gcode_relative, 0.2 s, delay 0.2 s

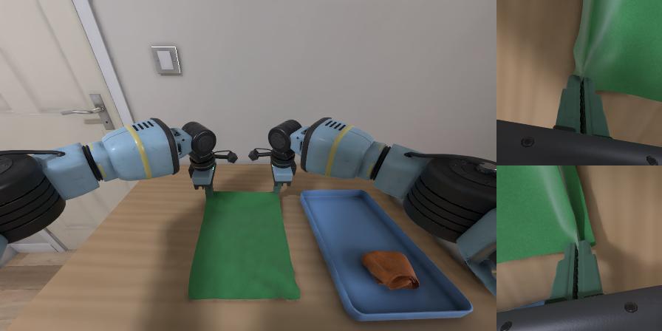R 686 -98 818, 14 0 -99, 99 2 14, 2. L 672 129 816, 14 0 -99, -99 -1 -14, 2. Base. Head 0 32. Camera 245 0 1189, 85 0 -53, 0 -100 0

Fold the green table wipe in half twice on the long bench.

T1 G91 G1 X-5.7 Y1.0 Z-12.7 A-0.1 B0.4 C-0.2 S0.0
T2 G91 G1 X-5.1 Y-0.2 Z-11.5 A0.0 B0.4 C0.0 S0.6
